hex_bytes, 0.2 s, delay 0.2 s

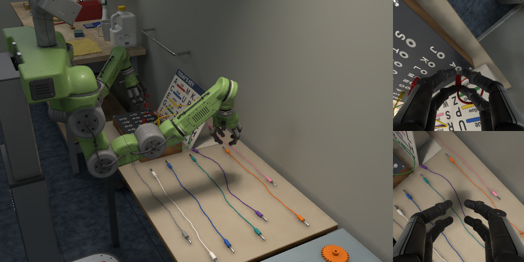R 124 845 1447, 8 94 32, 97 0 -24, 21, tips 18 -18 147, 18 19 146, -18 18 147, -18 -19 146. L -264 942 1980, 38 92 -9, 30 -2 95, 11, tips 18 14 147, 18 -12 148, -18 -9 146, -18 9 147. Base. Camera 1051, 0 49 87, 100 -1 0

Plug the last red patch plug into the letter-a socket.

800800800800800800D59800800800800800800800800800800800800800800800800800800EA4800800800800800800800800800800800800800800800
